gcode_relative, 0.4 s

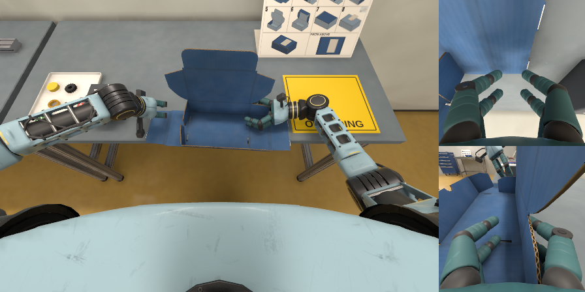R 489 -108 850, 8 95 -30, 100 -8 3, 40, tips 19 -28 131, 19 28 131, -19 29 131, -19 -28 131. L 495 230 869, 50 -5 -86, 6 100 -2, 30, tips 19 23 131, 19 -23 131, -19 -23 131, -19 23 131. Base. Head 0 66. Camera 109 1 1419, 41 0 -91, 0 -100 0

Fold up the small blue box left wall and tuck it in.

T1 G91 G1 X0.0 Y0.0 Z0.0 A0.0 B0.0 C0.0 S25.0
T1 M100 (index) 0.0 0.1 1.2
T2 G91 G1 X34.7 Y1.5 Z-22.0 A-0.2 B-7.3 C0.0 S30.3
